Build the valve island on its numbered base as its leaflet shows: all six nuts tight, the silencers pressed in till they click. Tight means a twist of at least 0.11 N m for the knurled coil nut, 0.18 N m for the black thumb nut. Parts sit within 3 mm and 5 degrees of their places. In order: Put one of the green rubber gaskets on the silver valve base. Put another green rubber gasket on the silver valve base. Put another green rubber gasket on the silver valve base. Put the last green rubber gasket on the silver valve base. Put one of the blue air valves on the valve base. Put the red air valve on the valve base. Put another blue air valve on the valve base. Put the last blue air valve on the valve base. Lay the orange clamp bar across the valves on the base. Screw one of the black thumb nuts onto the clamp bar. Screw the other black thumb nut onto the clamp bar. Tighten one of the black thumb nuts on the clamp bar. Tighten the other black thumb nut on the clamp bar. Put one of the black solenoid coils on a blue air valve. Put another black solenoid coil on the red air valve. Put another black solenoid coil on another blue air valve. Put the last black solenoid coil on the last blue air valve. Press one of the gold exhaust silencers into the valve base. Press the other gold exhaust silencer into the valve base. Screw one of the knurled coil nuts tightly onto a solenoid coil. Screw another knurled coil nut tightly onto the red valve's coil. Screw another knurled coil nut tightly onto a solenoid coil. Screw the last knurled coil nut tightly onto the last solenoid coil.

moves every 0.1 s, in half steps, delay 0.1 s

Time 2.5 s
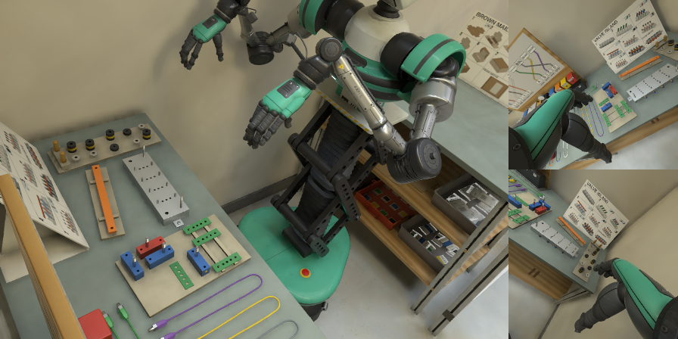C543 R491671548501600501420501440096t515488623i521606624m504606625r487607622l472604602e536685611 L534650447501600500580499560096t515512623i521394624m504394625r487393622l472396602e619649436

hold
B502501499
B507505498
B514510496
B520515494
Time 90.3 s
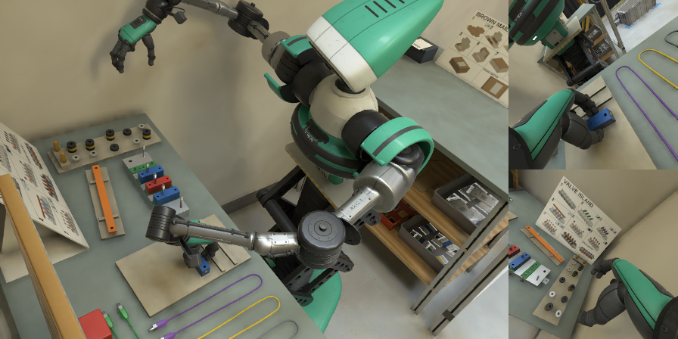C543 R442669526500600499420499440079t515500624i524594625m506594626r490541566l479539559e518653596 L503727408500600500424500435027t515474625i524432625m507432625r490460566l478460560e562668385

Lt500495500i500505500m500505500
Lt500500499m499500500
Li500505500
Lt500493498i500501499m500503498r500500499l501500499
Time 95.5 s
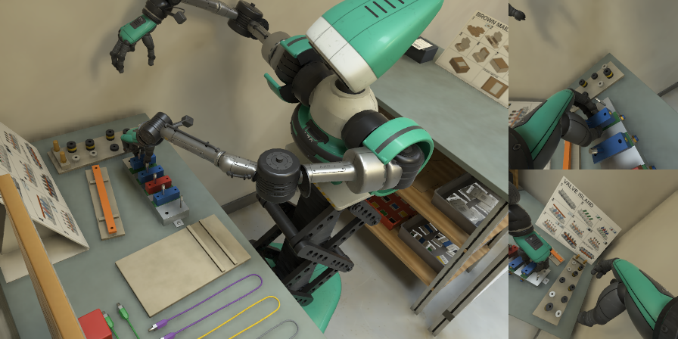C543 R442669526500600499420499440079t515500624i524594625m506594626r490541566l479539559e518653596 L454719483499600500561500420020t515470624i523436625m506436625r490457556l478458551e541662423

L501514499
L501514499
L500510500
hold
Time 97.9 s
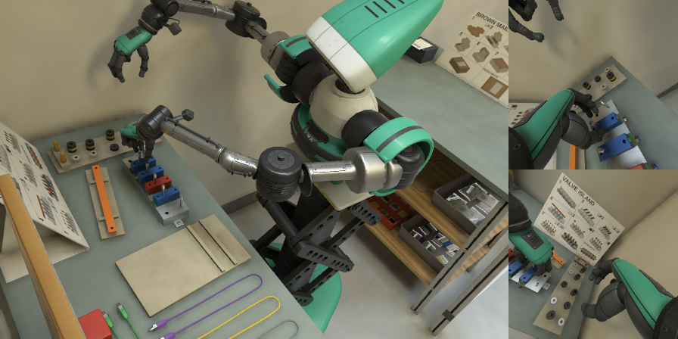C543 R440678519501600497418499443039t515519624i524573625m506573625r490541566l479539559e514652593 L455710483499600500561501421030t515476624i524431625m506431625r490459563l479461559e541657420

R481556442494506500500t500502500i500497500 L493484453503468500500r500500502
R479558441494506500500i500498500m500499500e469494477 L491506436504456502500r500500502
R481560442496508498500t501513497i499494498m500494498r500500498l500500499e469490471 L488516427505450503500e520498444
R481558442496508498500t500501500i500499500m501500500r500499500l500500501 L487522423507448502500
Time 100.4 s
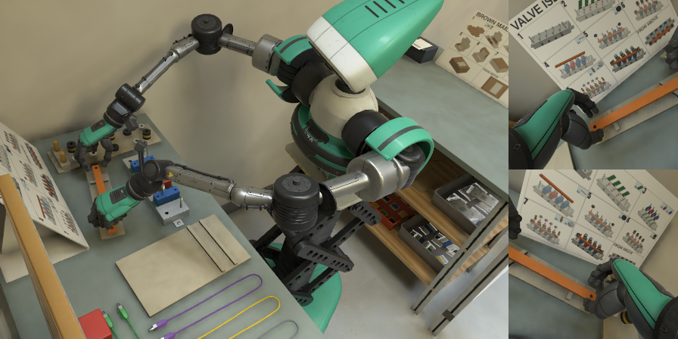C543 R424728476503599486409497459030t515525624i523570625m506569625r490541566l478539560e489656562 L444726429491599511591504541030t515476624i524431625m506431625r490460566l479461560e548659401

R500520500 L500522500
hold
R501502501 L503502500
hold
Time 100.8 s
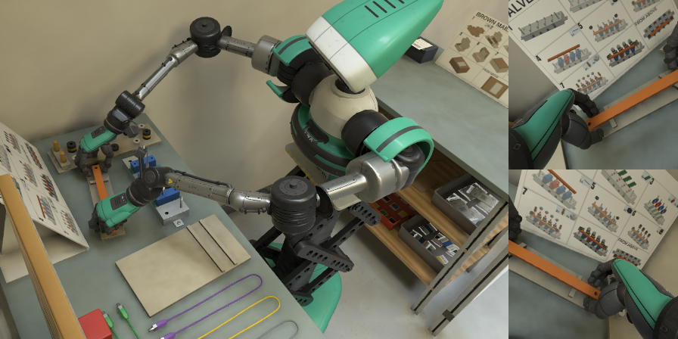C543 R424730476503599486409497459030t515525624i523570625m506569625r490541566l478539560e489657562 L444729429490599511591504541030t515476624i524431625m506431625r490460566l479461560e548661402

hold
Rt500502500i500497500m500497500 L500500500t500497500i500503500m500503500
Rt500504500i500495500m500495500 Lt500495500i500505500m500505500
Ri500495500 Lt500495500i500505500m500505500
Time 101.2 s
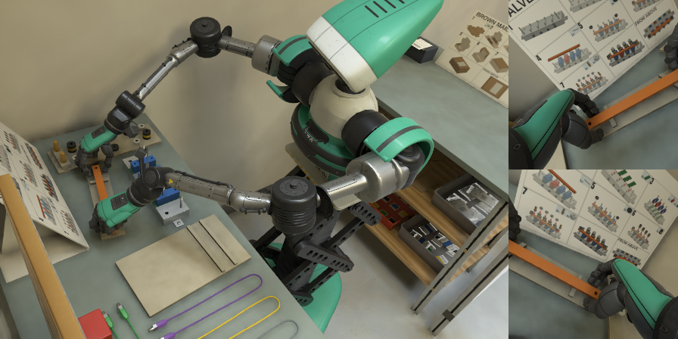C543 R424730476503599486409497459026t515526624i523567625m506567625r490541566l478539560e489657562 L444729429490599511591504542026t515473624i524433625m506433625r490460566l479461560e548661402

Rt500504500i500495500m500495500 Lt500495500i500505500m500505500
Rt500503500i500495500m500495500 Lt500496500i500505500m500505500
Rt500503500i500495500m500495500 Lt500496500i500505500m500505500
Rt500498500i500494500m501500500 Lt500498499i500501499m500501499
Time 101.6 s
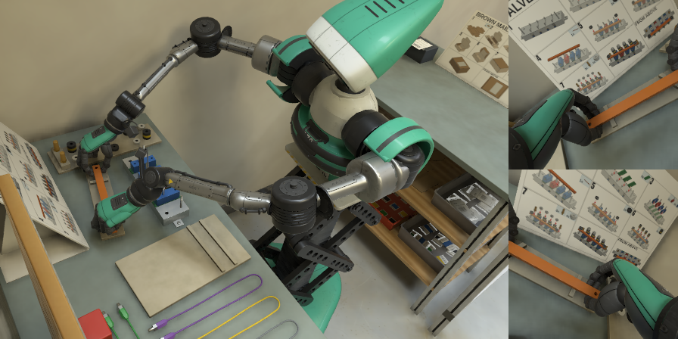C543 R424730476503599486409497459017t515529624i524561626m506561626r490541566l478539560e489657562 L444729429490599511591504542017t515470625i524438626m506438626r490460566l479461560e548661402

Rt500503499i500498499m500499499l500500499 Lt500493498i499502499m500502498r500500499l500500499
Rt501509498i500498498m500497498r500500498l501500498 Lt501489496i499504498m500504497r500500497l501500497
Rt501514497i499497498m499495498r500500497l501500497 Lt501488497i499505499m500505498
Rt501512497 Li499506498r500500497l501499497
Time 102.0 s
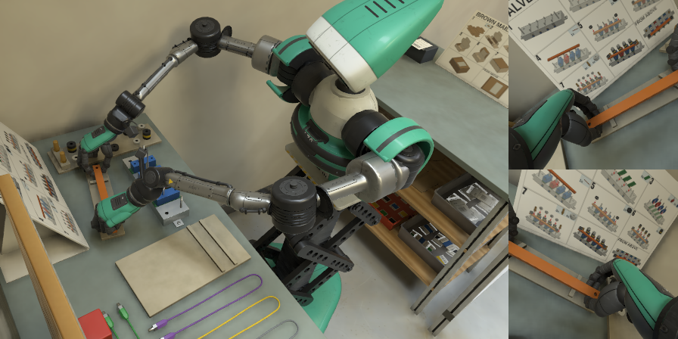C543 R424730476503599486409497459016t515530624i524561625m506561625r490540564l479539558e489657562 L444729429490599511591504542016t515469624i523438625m506438625r490460563l479461557e548661402

Ri499494498m500495498r500500497l501500497 Lt501490497r500500497l501500497
Rm500494498r500500497 Ll500500498
Rl500500498 Lr500500497l500500498
Ri499494499r500500497l500500498
L500498500r500499497l500499498
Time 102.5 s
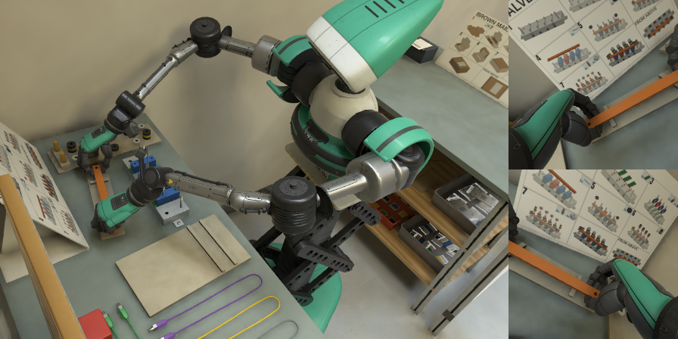C543 R424730476503599486409497459016t515530624i524561625m506561625r490540561l479539555e489657562 L444729429490599511591504542016t515469624i523438625m506438625r490460559l479461554e548661402

R500492500r500501497l500501498 L500492500
R500482500 L500482500
R503466500 L503466500r499499498l500499499e502476493
R507454502r500501498l500501498 L508454503
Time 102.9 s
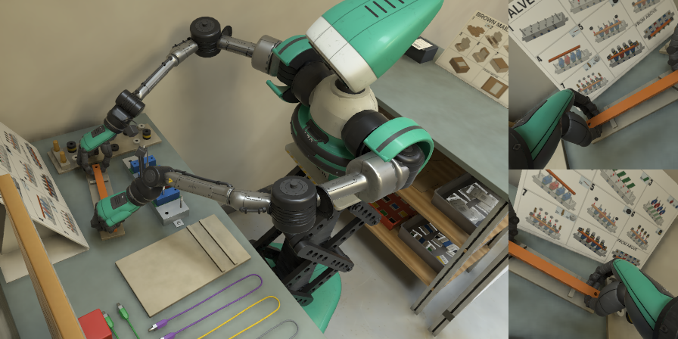C543 R424728476503599486409497459016t515530624i524561626m506561625r490541558l479540553e489656563 L444727429491599511591504542016t515469624i523438625m506438625r490459557l479460552e549659401

R516448509500496500500 L521446511500496500500
R529448517500494500500 L537448523500494500500
R544454528500492500500i499495498r499501499l500501500 L558454534500492500500
R555460534500490500500 L571460544500490500500e523462472
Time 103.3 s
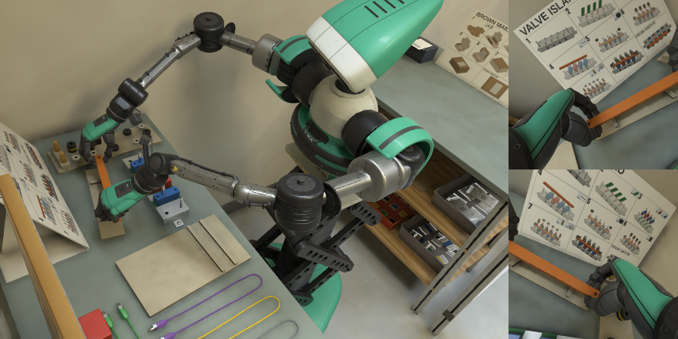C543 R429717479503599486410497456016t515530624i524561626m506561625r490542556l478541551e493654569 L451716433490599510589505545016t515469624i523438625m506438625r490458556l478459552e551653396

R560464537500488500500 L577462547500490500500e520462477
R560462537500488500500 L580462547499490499500e518466481
R562464536501488499500 L581464548500488497500e513468488
R560462534501488499500 L580464547500488497500
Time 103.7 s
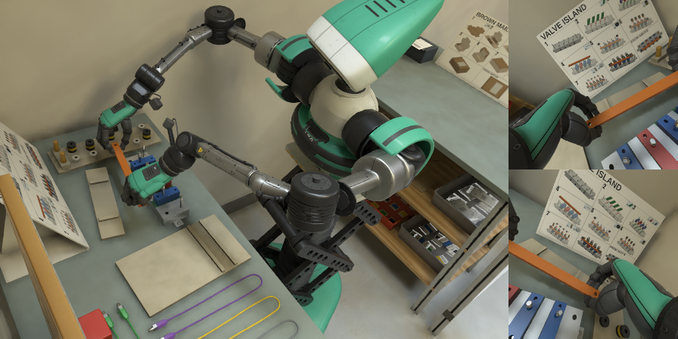C543 R440711486503599486414496450016t515530624i523561625m506561625r489542556l478542551e501653581 L465710441489599509586505551016t515469624i523438625m506438625r490458556l478459552e555645392

R560464534501488499500 L578466545501488499500
R558470532499488499500 L575470545501490499500
R548488527499490499500 L562488536500492497500e501486501
R534510520 L545510527500494497500e495496507
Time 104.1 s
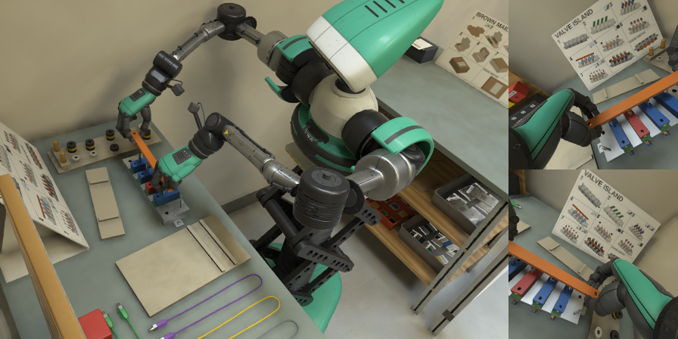C543 R453704493505599486419496442016t515530624i523561625m506561625r489542556l478542551e510654589 L482703450488599509581505558016t515469624i523438625m506438625r490458556l478459552e557641391

R519534512501496499500 L525536516e493508507
R507548505 L509548508
R503546500 L503544503
R500528500 L500528500
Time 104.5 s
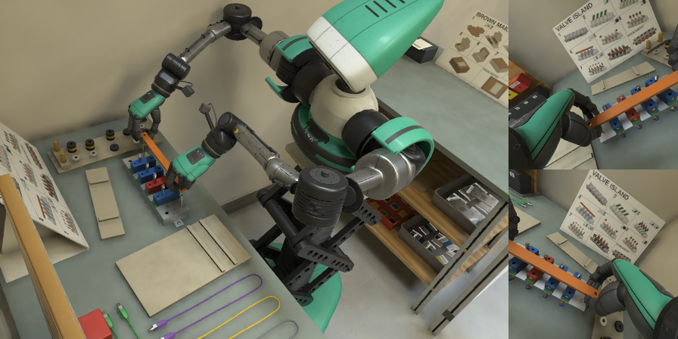C543 R456711494505599487420497441016t515530624i523561625m506561625r489542556l478542551e511655591 L485711452489599509581504559016t515469624i523438625m506438625r490458556l478459552e555644392

R500512500 L501512499
hold
hold
hold
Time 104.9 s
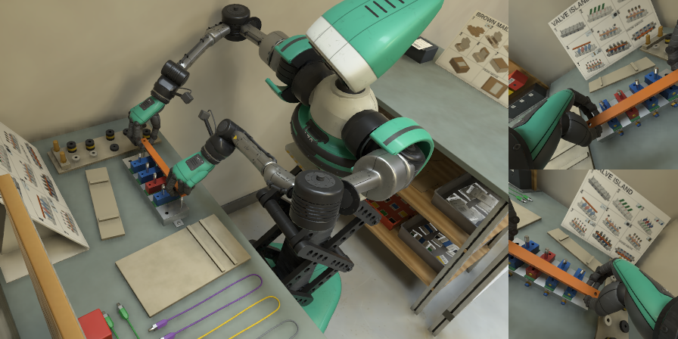C543 R456714494505599487420497441016t515530624i523561625m506561625r489542556l478542551e511655591 L485713452489599509581504559016t515469624i523438625m506438625r490458556l478459552e555645392

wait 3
R500498500 L499500499
R499500499 L499500499500498500500
R497500497 L499500499
L499500499
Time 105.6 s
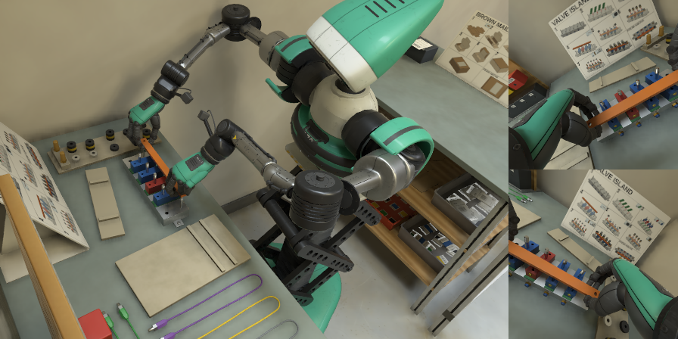C543 R455714494505599487420497441016t515530624i523561625m506561625r489542556l478542551e511655590 L485713452489599509580504560016t515469624i523438625m506438625r490458556l478459552e555645392

R500502497 L500504497
R501506499 L500508497
R500510500 L500510500
R500512500 L500512500
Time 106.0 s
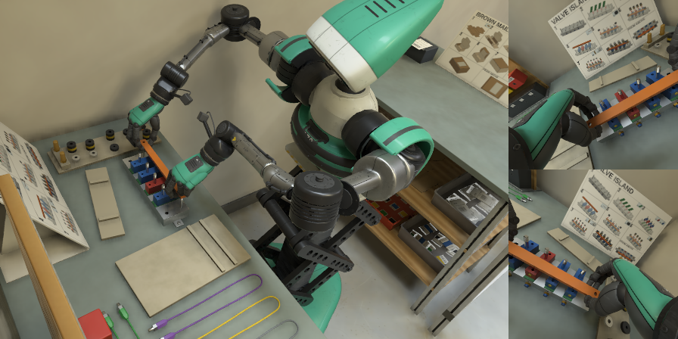C543 R455715494506599487420497441016t515530624i523561625m506561625r489542556l478542551e510655590 L485715452489599509580504560016t515469624i523438625m506438625r490458556l478459552e555646392

R500514500 L500512500
R500514500 L500514500
R500514500 L501514501
R500514500 L503514500
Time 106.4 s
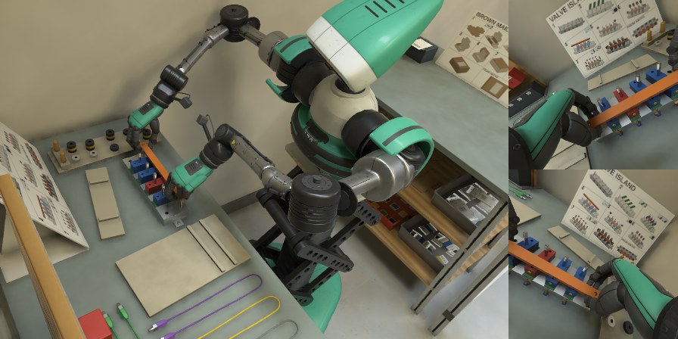C543 R455718494506599487420497441016t515530624i523561625m506561625r489542556l478542551e510655590 L485718452489599509580504560016t515469624i523438625m506438625r490458556l478459552e555648393

R500512500 L501512499
R500508500 L500508500
L500504500
hold
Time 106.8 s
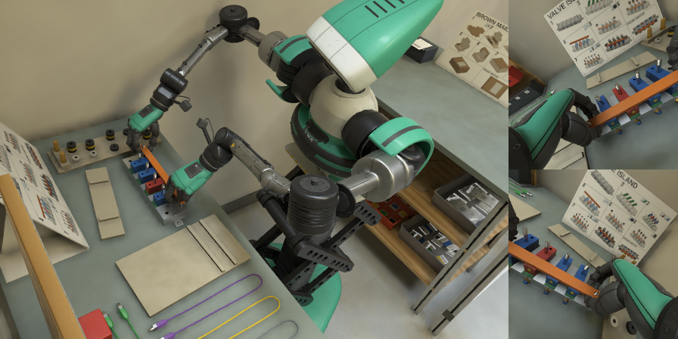C543 R455720494505599487420497441016t515530624i523561625m506561625r489542556l478542551e509656589 L485720451489599508580504560016t515469624i523438625m506438625r490458556l478459552e554649393

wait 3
Rt500505499i500498500m500497499 Lt500495499i500502499m500503499r500499500
Rt500499500i500499500m500499500 L500498500t500501500i500501500m500501500r500500499
R500498500i500501500m500501500 Li500499500m500499500r500501500
Rt500499500i500502500m500502500 Lt500501500i500498500m500498500r500501500
Rt500499500i500503500m500503500 Lt500501500i500497500m500497500
Rt500498500i500503500m500503500 Lt500502500i500497500m500497500r500499500
Rt500493500i500508500m500508500r500500503l501498502 Lt500507500i500494500m500493500r500501502l500501502
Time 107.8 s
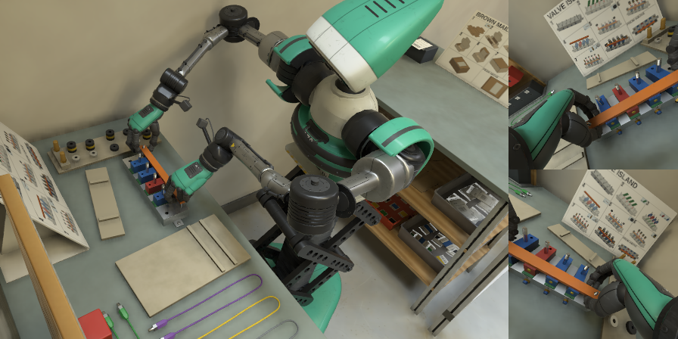C543 R455720494505599487420497441021t515528624i524564626m506564625r489542556l478542551e509656589 L485720452489599508580504560021t515471624i523435625m506435625r490459556l478459552e554649393

Rt500494500r500499504l500499503 Lt500506500i500494500r500501506l501503503
R503496500t500496500r500498507l501498505 L504496496500506500500r500501505l501501505
R501490501l500499503 L511488485497516500500l500500504e520482480
R500484500r500500504 L519480470494530500500r500500502l500500502e541472458
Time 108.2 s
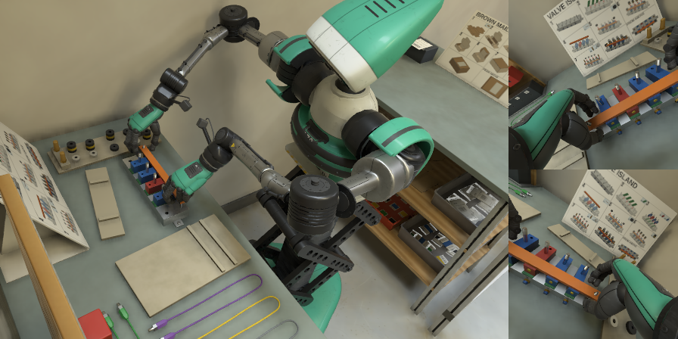C543 R455720494506599487420497441034t515522624i524571626m506571625r490541562l478540555e510655590 L485719451489599509582504557033t515477624i523429625m506429625r490460562l479461556e556648391

R497480500r500500502l500500502 L528472459492544500500r500500502l500500502e561468442
R496476501503502500500r500500502 L534470451492552500500r500500502e577470436
R493470501503504500500 L534464448492556500500r500500502l500500502e588472437
R484476506503506500500r500500502l501500502 L536466447493556498500r500500502e592474444
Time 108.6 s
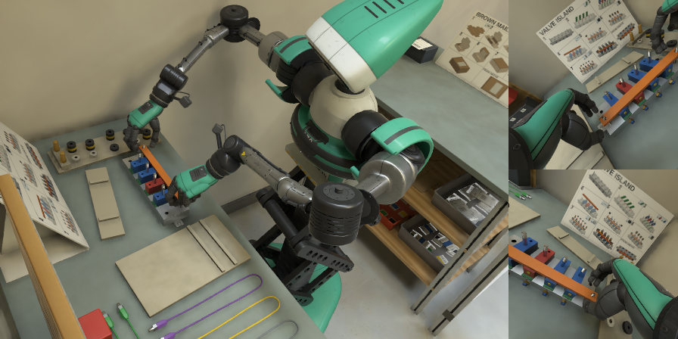C543 R454715494505599488419497442034t515522624i524571626m506571625r490540565l478540558e510655590 L492713441492599506597507524034t515477624i523429625m506429625r490460564l478461558e570642379

R469490514504512499500 L536468447493556498500r500500502e590476454
R455502519507518499500e484494488 L534468448493556498500l501500501e587476465
R446510521508522500500l500499501 L534466448492556497500
R441516521510524502500 L534464448493556495500
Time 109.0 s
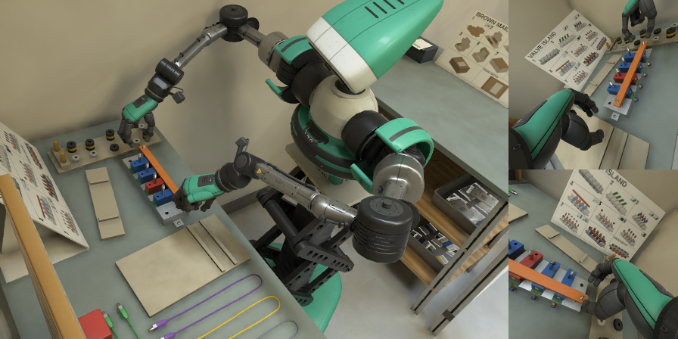C543 R448714497505599491414500449034t515522624i524571626m506571625r490540566l479540559e507654587 L498707432494600504599506490034t515477624i523429625m506429625r490460566l479461560e588637371

R439528525511524503500 L534468448495556497500
R441526524510522505500 L533468447495556497500
R449522521508520503500 L533468447496556496500
R461516516507518502500 L531470454496552496500
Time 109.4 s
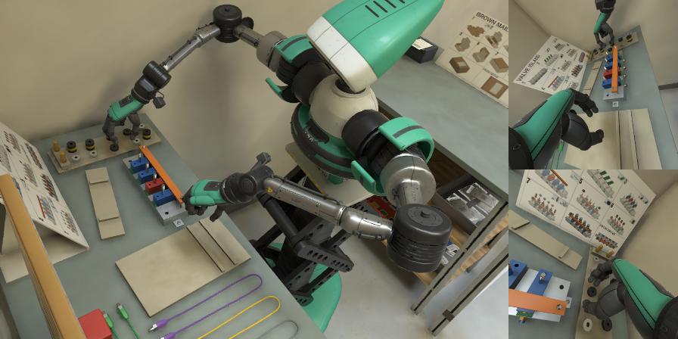C543 R435719502502600497407501464034t515522624i524571626m506571625r490540567l478539560e503654583 L505700421497600501588504452034t515477624i523429625m506429625r490460566l479461560e600638367

R471512513504514502500 L525476465497542494500
R480508510503508503500 L515484478499526496500
L508494491500512497500
hold
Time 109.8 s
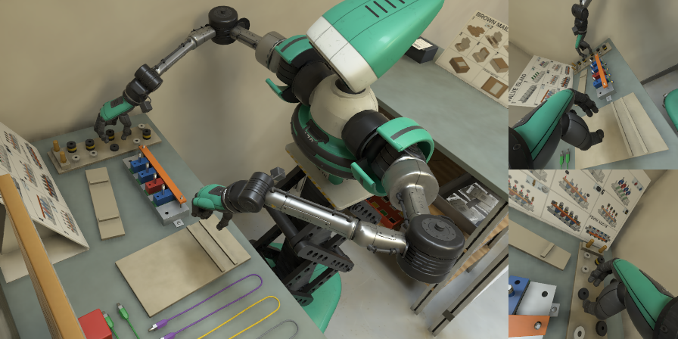C543 R430721505501600500404501472034t515522624i524571626m506571625r490540567l478539560e501654581 L509696414498600501573502432034t515477624i523429625m506429625r490460566l479461560e603641366

R501498499500500500500
hold
hold
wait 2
R500510500
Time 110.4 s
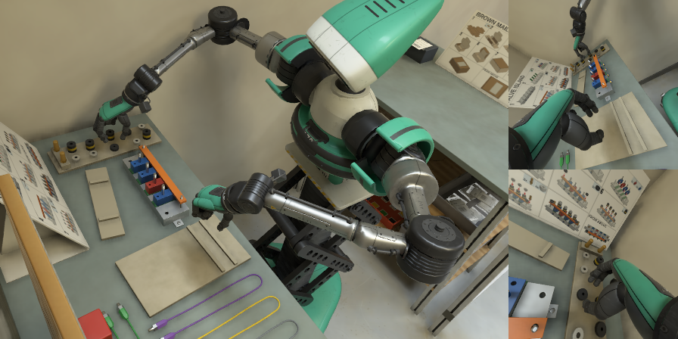C543 R430721505501600500404501472034t515522624i524571626m506571625r490540567l478539560e501654581 L509696414499600501573501431034t515477624i523429625m506429625r490460566l479461560e603641366

R500522500
R500534500
R500538500
R500532500
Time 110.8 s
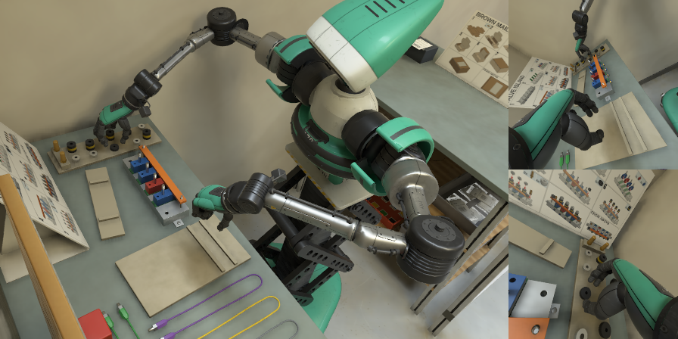C543 R430727505501600500404501472034t515522624i524571626m506571625r490540567l478539560e500656580 L509696414499600501573501431034t515477624i523429625m506429625r490460566l479461560e603641366

R500524500
hold
hold
hold
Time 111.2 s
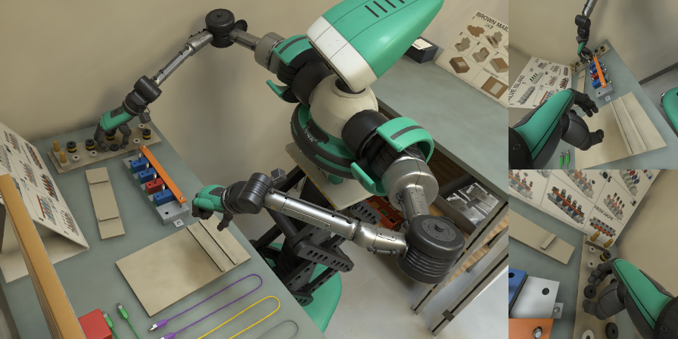C543 R430730505501600500404501472034t515522624i524571626m506571625r490540567l478539560e500656579 L509696414499600501573501431034t515477624i523429625m506429625r490460566l479461560e603641366

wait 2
Rt500505500i500494500m500495500
hold
Rt500505500i500494500m500495500
Rt500504500i500494500m500495500
Rt500504500i500494500m500495500
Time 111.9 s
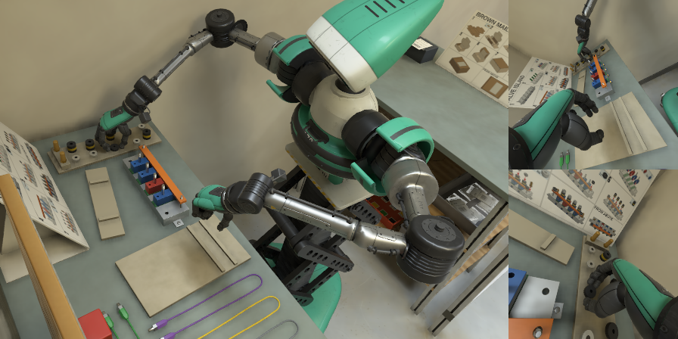C543 R430730505501600500404501472023t515527624i524564626m506565626r490540567l478539560e500656579 L509696414499600501573501431034t515477624i523429625m506429625r490460566l479461560e603641366

Rt500499500i500498500m500497500
Rt501505499i499498499m500499499r500500499l501500499
Rt501510497i499496498m500497498r500500497l501501498
Rt501514497i499495498m500496498l501501497
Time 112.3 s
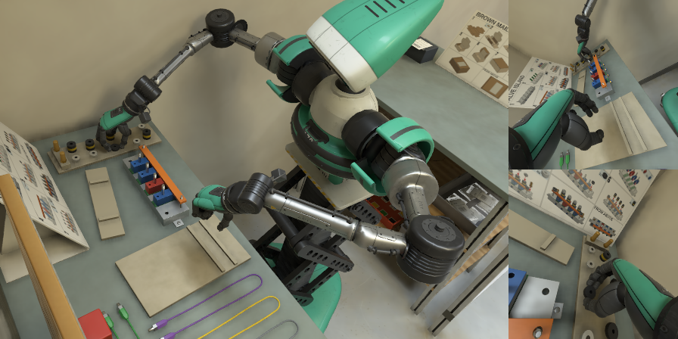C543 R430730505501600500404501472021t515527624i524563626m506564625r490540565l479539559e500656579 L509696414499600501573501431034t515477624i523429625m506429625r490460566l479461560e603641366

Rt501512497r500500497
Ri499493498m499494498r500500497l501500498
R500494500r500500497l501500498
R500480500r500500497l500500498
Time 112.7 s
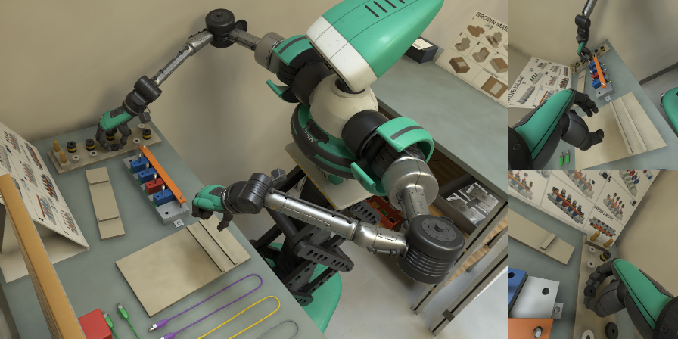C543 R430730505501600500404501472020t515528624i524563625m506564625r490540562l479540556e500656579 L509696414499600501573501431034t515477624i523429625m506429625r490460566l479461560e603641366

R501462499e503488503
R504444499r500501497l500500498e504484504
R523436493501504501500e509484513
R556442482501508499500r500501497l500501498e509490510
